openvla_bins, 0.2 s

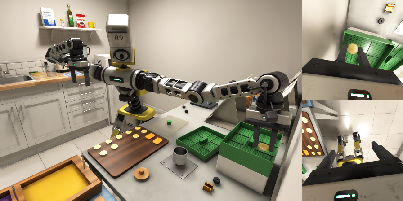R -401 -103 918, 0 94 35, -83 -19 52, 110. L 372 147 533, 7 96 28, -71 -15 69, 32. Base. Camera 486, 0 -94 -35

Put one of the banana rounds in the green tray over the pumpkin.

128 128 128 128 128 128 255 128 129 128 128 128 128 62 128 128 128
